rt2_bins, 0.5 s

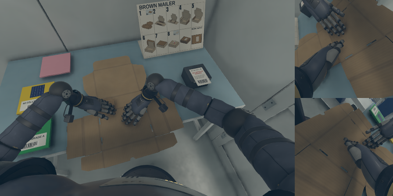R 426 61 814, 13 -19 -97, -49 84 -23, 28, tips 56 104 74, 27 141 100, 4 154 101, -18 145 97, -40 122 85. L 376 304 829, -12 26 -96, -40 87 29, 30, tips 56 -104 74, 26 -143 97, 5 -153 101, -18 -146 96, -40 -121 88. Base. Head 7 58. Camera 115 7 1476, 52 6 -85, 12 -99 0

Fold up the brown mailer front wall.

0 128 128 128 128 128 128 219 128 128 128 128 128 128 128 128 129 128 128 128 128 128 128 66 124 141 116 121 134 175 128 128 128 128 128 128 128 128 128 129 129 129 128 128 128 128 128 128 128 128
